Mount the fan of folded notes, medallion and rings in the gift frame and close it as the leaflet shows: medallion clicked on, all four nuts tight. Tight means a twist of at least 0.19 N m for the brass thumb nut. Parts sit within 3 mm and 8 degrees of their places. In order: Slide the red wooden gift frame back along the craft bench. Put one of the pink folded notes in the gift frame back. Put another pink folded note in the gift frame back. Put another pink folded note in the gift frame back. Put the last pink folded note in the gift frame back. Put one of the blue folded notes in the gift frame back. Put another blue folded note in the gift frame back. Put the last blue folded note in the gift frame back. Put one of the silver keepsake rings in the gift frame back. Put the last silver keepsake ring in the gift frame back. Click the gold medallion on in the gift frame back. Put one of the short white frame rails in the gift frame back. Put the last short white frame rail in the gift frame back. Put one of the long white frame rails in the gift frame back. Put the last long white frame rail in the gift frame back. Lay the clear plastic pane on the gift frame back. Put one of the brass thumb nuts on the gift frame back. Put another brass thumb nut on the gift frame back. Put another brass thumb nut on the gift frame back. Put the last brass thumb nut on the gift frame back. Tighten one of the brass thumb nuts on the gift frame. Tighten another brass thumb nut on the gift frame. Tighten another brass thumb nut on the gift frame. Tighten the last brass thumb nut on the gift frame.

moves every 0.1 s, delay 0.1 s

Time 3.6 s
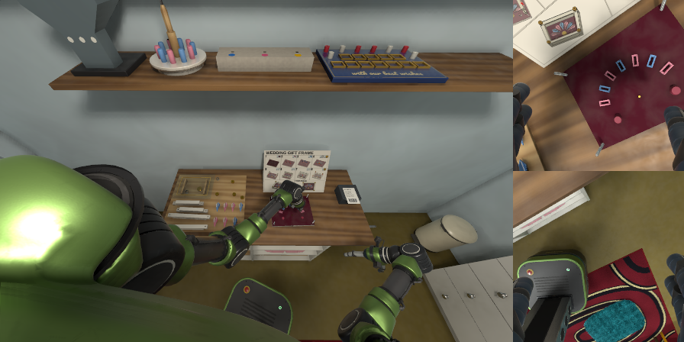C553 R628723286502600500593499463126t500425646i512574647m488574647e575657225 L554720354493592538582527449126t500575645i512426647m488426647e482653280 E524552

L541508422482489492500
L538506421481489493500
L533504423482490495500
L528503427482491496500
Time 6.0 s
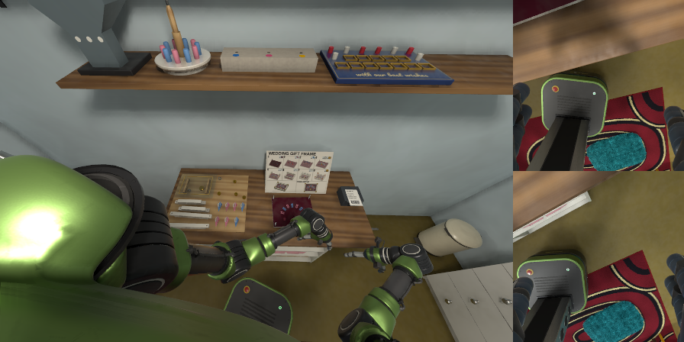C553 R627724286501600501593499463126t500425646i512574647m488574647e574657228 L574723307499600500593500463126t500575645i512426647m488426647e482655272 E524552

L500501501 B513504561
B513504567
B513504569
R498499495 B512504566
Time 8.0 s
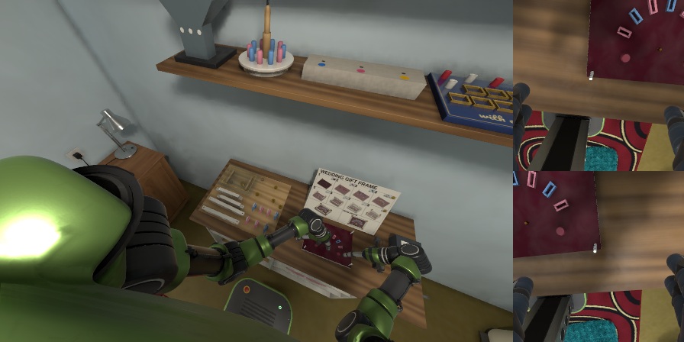C554 R622723288501600500594499465126t500425646i512574647m488574647e569658224 L568723307499600500594500466126t500575645i512426647m488426647e476656268 E522552

E416519
E423517
E448512
hold
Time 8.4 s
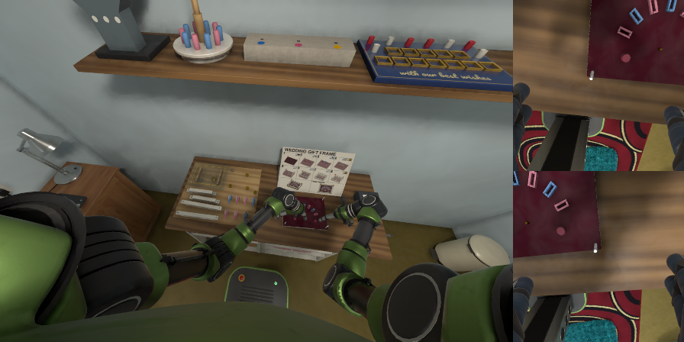C558 R597722324501600501600499497126t500425646i512574647m488574647e567656247 L540721325500600499600500498126t500575645i512426647m488426647e465654258 E503557

hold
hold
hold
hold
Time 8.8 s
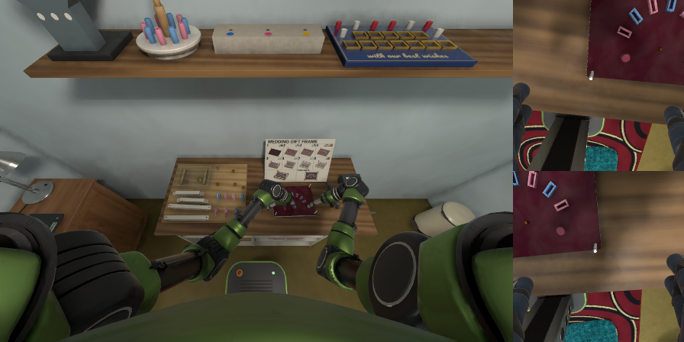C559 R592721329501600501600499503126t500425646i512574647m488574647e566656251 L534721327500600499600500504126t500575645i512426647m488426647e463654256 E500557

hold
R498517499t500504500i500496500m500496500 L498517499t500496500i500504500m500504500
R498533500500499501500t500512500i500488500m500488500 L497533499t500488500i500512500m500512500
R497543499499499501500t500512500 L496544498t500488500i500512500m500512500
R498541499t500511499i500490499m500490499 L497542498501500499500t500489500i500511500m500511500
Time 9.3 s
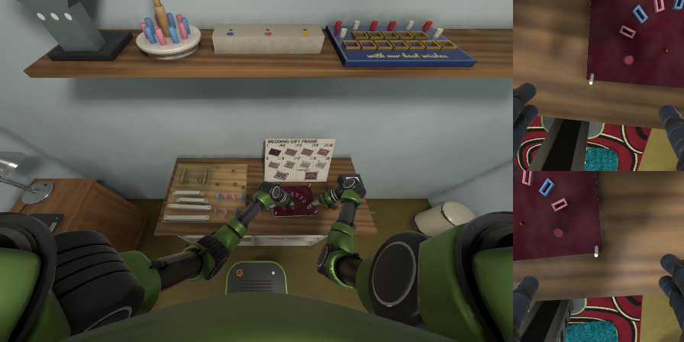C559 R591730330500600500600500504111t500435646i512563647m488563647e567655253 L534730328499600499600501504111t500565646i512437647m488437647e464653258 E500557

R498528499t500511500i500489500m500489500 L498529498t500489500i500511500m500511500
Rt500511500i500489500m500489500 Lt500489500i500511500m500511500
Rt500512500i500488500m500488500 L498503498t500489500i500511500m500511500
R499500497t500511500i500489500m500489500 Lt500489500i500511500m500511500
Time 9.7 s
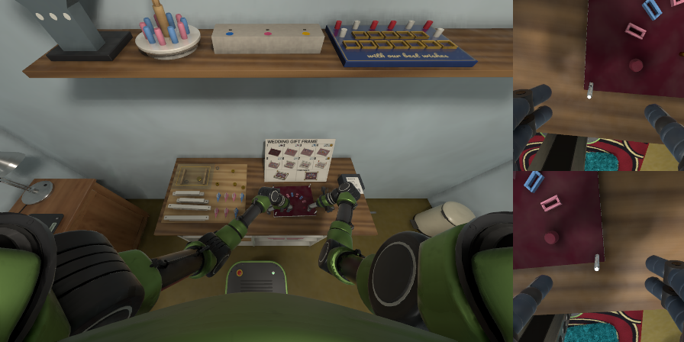C559 R591737330500600500600500504084t500449646i512550647m488550647e568655254 L533737327500600500600500504085t500552646i512450647m488450647e465653258 E500557

Rt500511500i500488500m500488500 Lt500489500i500511500m500511500
Rt500512500i500488500m500488500 Lt500489500i500511500m500511500
Rt500512500i500488500m500488500 Lt500489500i500512500m500512500
R498500499t500512500i500488500m500488500 L499500499t500488500i500512500m500512500
